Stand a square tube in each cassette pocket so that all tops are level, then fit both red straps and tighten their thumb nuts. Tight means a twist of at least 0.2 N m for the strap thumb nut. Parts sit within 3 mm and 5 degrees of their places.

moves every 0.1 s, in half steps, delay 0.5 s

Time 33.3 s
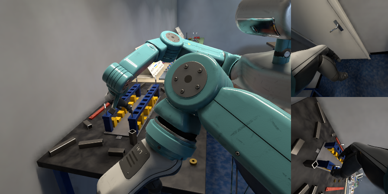C523 R473585412537582544423500564028t515517624i516576625m506543574e520531431 L491571294500600500591500541028t515483624i515424625m506457575e558550252

R500502500500500500500
hold
hold
hold
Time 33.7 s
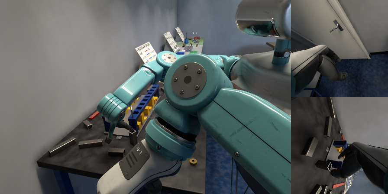C523 R472601409544577547427500569028t515517624i516576625m506543574e517547422 L491571294500600500591500541028t515483624i515424625m506457575e557550252

R508510508t500503500i500498500
R513522515t500508499i500493499m500500499
R519536521t500505500i500496500m500501500
R519544523502502500500t500508499i500493499m500500499e497508526
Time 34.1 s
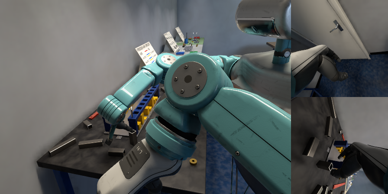C523 R472602409544577547427500569028t515517624i516576625m506543574e517548422 L491571294500600500591500541028t515483624i515424625m506457575e558550252

R517544519t500500501i499500500m500500501
R511536513t500503500i500497500
R506520506t500503501i500498501
R502506502t500505500
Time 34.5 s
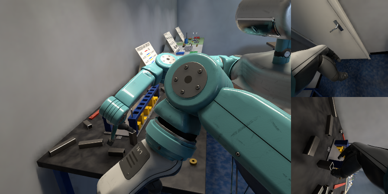C523 R473603410544577547427500569026t515518624i516575625m506543574e516548425 L491571294500600500591500541028t515483624i515424625m506457575e558550252

Rt500505500i500496500
Rt500505500i500494500
Rt499500500
Rt500509497i501491497m500500499
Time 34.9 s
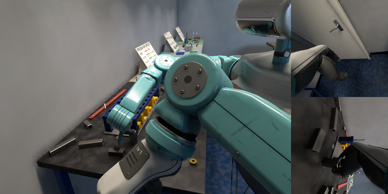C523 R477612415544576547428499569018t515524624i515570625m506543574e515551429 L491571294500600500591500541028t515483624i515424625m506457575e558550252

Rt502522492i503481492m500500497
Rt504533486i505472487
R500500500i505472488m500500497
R500486500t503531487i505471488m500500497
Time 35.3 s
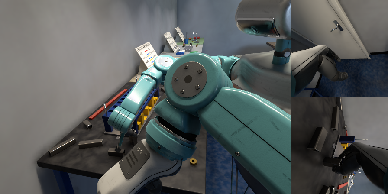C523 R477613415544576547428499569012t516529625i515566626m506543575e515551429 L491571294500600500591500541028t515483624i515424625m506457575e558550252

R500460500m500500497
R500428500498498502500m500500497e508442506
R502404500498494506500e512422509
R502390500498488510500t503530488i504470487m500500497e521406515
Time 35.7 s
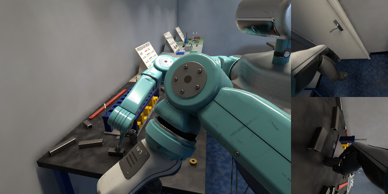C523 R477613415544576547428499569009t516530624i516564625m506544573e515551429 L491571294500600500591500541028t515483624i515424625m506457575e558550252

R504386500497482514500e529406525
R506388508497480518500m500500497e534410538
R511392521497478520500e539418554
R516408545497480520500m500501498e549420571
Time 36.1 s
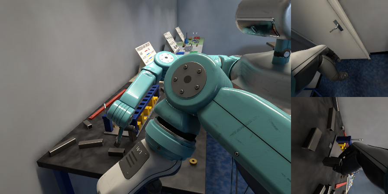C523 R477606415544577547427500569008t516531624i517565625m506544569e516546430 L491571294500600500591500541028t515483624i515424625m506457575e558550252

R522434573497480518500e558428591
R529468594495482518500e559452611
R533500602495482518500
R531526602495480518500
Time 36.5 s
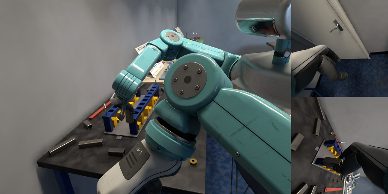C523 R477583415530582549420493560009t516531624i515565625m506544565e521526436 L491571294500600500591500541028t515483624i515424625m506457575e558550252

R529542598495480518500e550538629
R528550583493484518500e545550610
R521554561495488514500e534550584
R514550537498490510500e517552557
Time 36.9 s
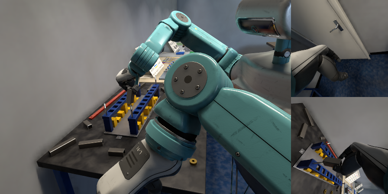C523 R481569429510586550414483548009t515531624i515565625m506545564e533512454 L491571294500600500591500541028t515483624i515424625m506457575e558550252

R507542518498494506500e506542536
R504528508e499526516
R502514502500500502500
R500504500
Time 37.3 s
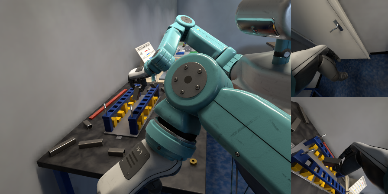C523 R486575447494588547411474537009t515531624i515565625m506545564e543518480 L491571294500600500591500541028t515483624i515424625m506457575e558550252

hold
hold
hold
R500510500502498502500
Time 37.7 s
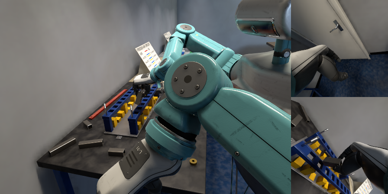C523 R488585454485588544411469533009t515531624i515565625m506545564e545527489 L491571294500600500591500541028t515483624i515424625m506457575e558550252

R500520500
R500522500502500502500
R500514500
R504508502
R506502504
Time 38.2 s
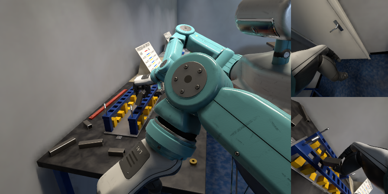C523 R488586454485588544411468533009t515531624i515565625m506545564e545527489 L491571294500600500591500541028t515483624i515424625m506457575e557550252

R510500506
R512498507502500498500
R504498500507500486500
R492500494513500475500
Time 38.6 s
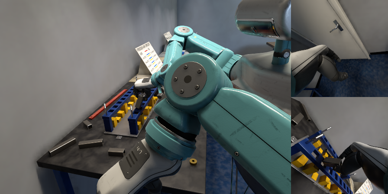C523 R488590455483587546411466532009t515531624i515565625m506545564e543529488 L491571294500600500591500541028t515483624i515424625m506457575e557550252

R485502487518500467500
R483504487518500465500
R481504489518500465500
R482506491516500467500t501529487m500500499
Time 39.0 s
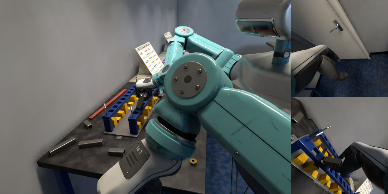C523 R489590456483587546411466532009t516531624i515565625m506545564e544529489 L491571294500600500591500541028t515483624i515424625m506457575e557550252

R486506493511500475500
R490506496507500484500
R496508498
R498506498
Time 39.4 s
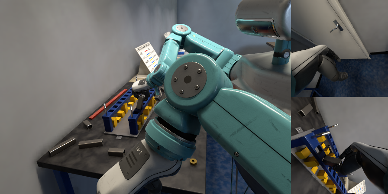C523 R488590454501583555406482529009t517531624i515565625m506545564e539526482 L491571294500600500591500541028t515483624i515424625m506457575e557550252

R498504500
hold
hold
hold
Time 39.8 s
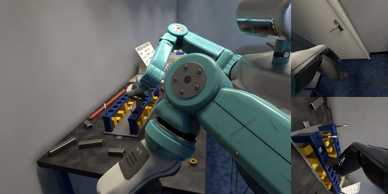C523 R485591453516577562404497528009t516531624i515565625m506545563e534525475 L491571294500600500591500541028t515483624i515424625m506457575e557550252

R498512500
R498526498t500523492i504477492
R498528498t500508498i501492498
R498522500t500499500i500501500
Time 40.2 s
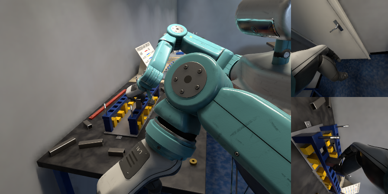C523 R485592453517576563404498528009t516531624i515565625m506545563e533526474 L491571294500600500591500541028t515483624i515424625m506457575e557550252

Rt501499500i500501500
R500504500t501499500i500501500
Rt500498500i500502500
Rt500493500i500505500m500500502
Rt500487500i501511500m500499506
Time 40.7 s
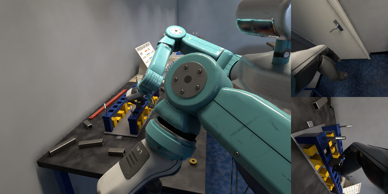C523 R484596452517576563404498528010t515530624i515565625m506545563e532528473 L491571294500600500591500541028t515483624i515424625m506457575e557550252

Rt500490500i501507500
Ri500503500m500500506
R500496500t500499500m500500506
R498476504496502502500
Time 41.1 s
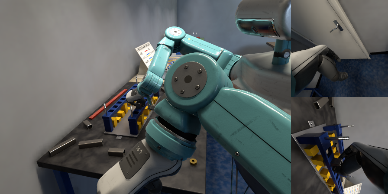C523 R484598452517576563404498528013t516528624i515568625m506545563e531528473 L491571294500600500591500541028t515483624i515424625m506457575e557550252

R495452514492508504500m500500503e521476513
R488438531486518505500
R482436547478524507500
R475446563473528511500
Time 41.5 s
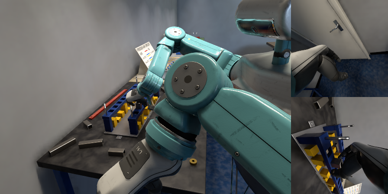C523 R484598452517576563404498528028t516517624i516576625m506544568e531528473 L491571294500600500591500541028t515483624i515424625m506457575e557550252

R472456573475528513500
R472468579477528513500
R470474581477528515500
R470480583477530517500
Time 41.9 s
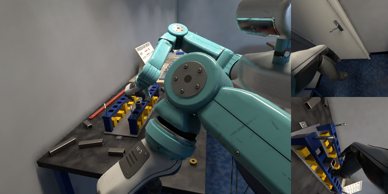C523 R483590455519580557406497534028t516517624i515576625m506544574e535525476 L491571294500600500591500541028t515483624i515424625m506457575e558550252

R470484583477528517500
R472486583479528519500e517532529
R472488583481528519500e513528523
R472492583481530521500
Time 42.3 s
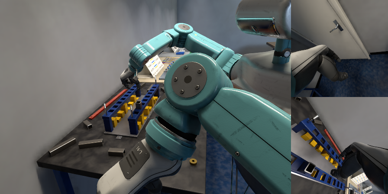C523 R478581467521589540414498550028t516517624i515576625m506544574e543526486 L491571294500600500591500541028t515483624i515424625m506457575e558550252

R472492581483528521500
R477500569487524519500
R481506551491516516500
R491506528496510510500
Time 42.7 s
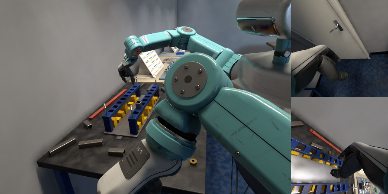C523 R471577485516597517428499569028t516517624i515576625m506544574e547531493 L491571294500600500591500541028t515483624i515424625m506457575e558550252

R498504510
hold
R500500500
hold
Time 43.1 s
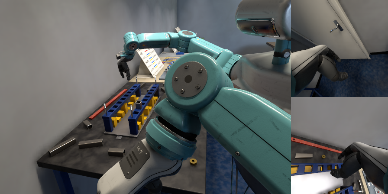C523 R465576501504600502443500582028t516517624i515576625m506544574e549535495 L491571294500600500591500541028t515483624i515424625m506457575e557550252

B503502504
B511509517
B522518535
B532527551
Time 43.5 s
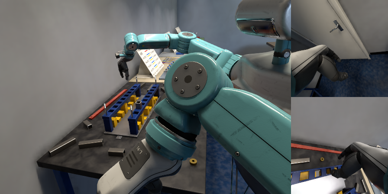C523 R464577504500600500447500585028t516517624i515576625m506544574e549536496 L491571294500600500591500541028t515483624i515424625m506457575e557550252

B538533560
B540535563
B537533560
B531527551
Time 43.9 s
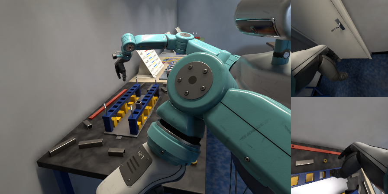C523 R457577498499600500444500583028t516517624i515576625m506544574e545536493 L491571289500600499590501544028t515483624i515424625m506457575e558550249

B522519536
B511509518
hold
hold
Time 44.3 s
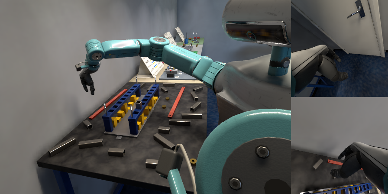C523 R422577450500600500430500571028t516517624i515576625m506544574e512536465 L494571251500600500580500559028t515483624i515424625m506457575e567550227

hold
hold
hold
hold
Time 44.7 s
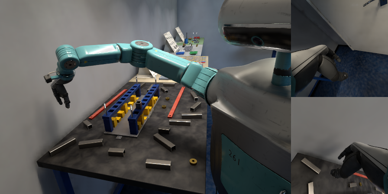C523 R409576424500600501424500565028t516517624i515576625m506544574e493536442 L498572232500600500575500566028t515483624i515424625m506457575e575550212

R500520500
R497544497
R495570496
R497586497
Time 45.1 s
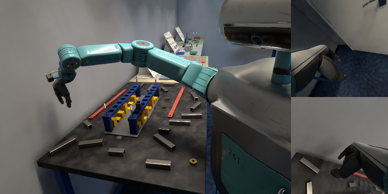C523 R409577425500600500424500565028t516517624i515576625m506544574e494536443 L499571233500600500575500566028t515483624i515424625m506457575e575550213

R497596497
R497594497500498500500
R497580497
R499562497
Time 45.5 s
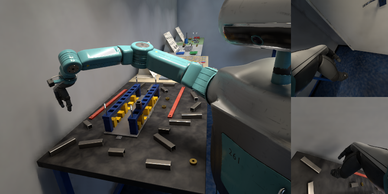C523 R409582425500600500424500565028t516517624i515576625m506544574e493537443 L499571233500600500575500566028t515483624i515424625m506457575e575550213

R498538499
R500516500
R500504500
hold
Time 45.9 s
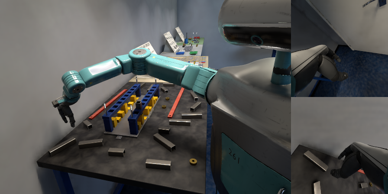C523 R408599424500600500424500564028t516517624i515576625m506544574e491544444 L498571233500600500575500566028t515483624i515424625m506457575e575550213

R500500500
hold
hold
hold
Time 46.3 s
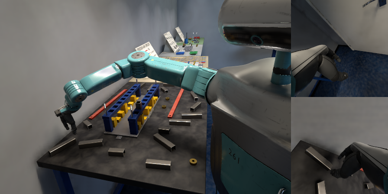C523 R408608424500600500423500564028t516517624i515576625m506544574e490547443 L498571233500600500575500566028t515483624i515424625m506457575e575550213

R497514497t499502500i500499500
R494530493t500505500i501495500
R490546492t500502500i500498500
R492552493498502499500t500504500i500495500
R496550494t500504500i500495500
R497540497i500495500
R498522499t500504500i500495500
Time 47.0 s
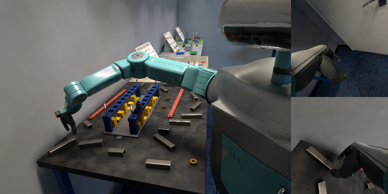C523 R408610424500600500423500564027t515518624i515575625m506544574e490547443 L499571233500600500575500566028t515483624i515424625m506457575e575550213

Rt500504500i500495500
Rt500504500i500495500
Rt500504500i500499500
Rt500501500
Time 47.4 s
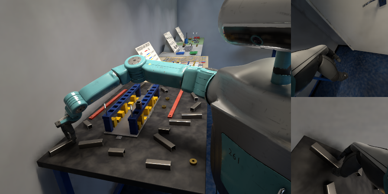C523 R406620422501600499424501565019t515523624i515569625m507544574e488551440 L498571233500600500575500566028t515483624i515424625m506457575e575550213

Rt501511497i502487496m500500499
Rt502523493i504475491m500500497
Rt503531488i506468486
R500500500i505470486m500500497
R500486500503500499500t503531487i505470486m500500497
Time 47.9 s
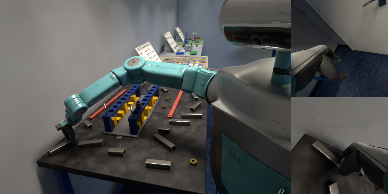C523 R406622422500600499424501565012t516528624i516564625m507544574e487552439 L499571233500600500575500566028t515483624i515424625m506457575e575550213

R497460497506500496500m500500497
R490432488512500490500m500500497
R482410479521500484500
R476404468524498481500m500500497
R473414458524498481500
R492426446519496488500t503530488m500500497
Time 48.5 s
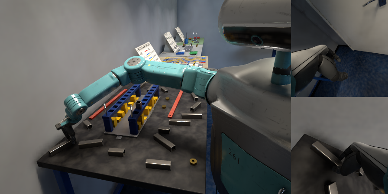C523 R406621422501600501424500565010t516529624i516562625m507544569e487552439 L498571233500600500575500566028t515483624i515424625m506457575e575550213

R526436435513494499500
R552440430506490507500
R561446427503490510500m500501499
R563450423503490510500
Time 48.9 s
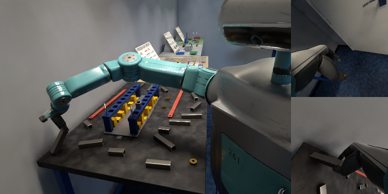C523 R403605419511599513423500564009t516529624i516562625m507544567e482545429 L498571233500600500575500566028t515483624i515424625m506457575e575550213

R563452421503490510500
R563454421503488510500
R563454421503488510500
R563454421502490507500
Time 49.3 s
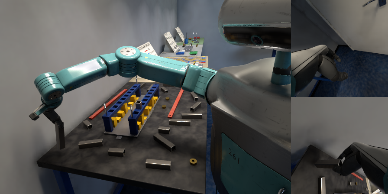C523 R408590405511597523420495560009t515529624i516563625m507544564e481538422 L499571233500600500575500566028t515483624i515424625m506457575e575550213

R563454421502490507500
R563454421501490509500e509458463
R563454421501490509500e517446455
R563452421503490510500e526436448
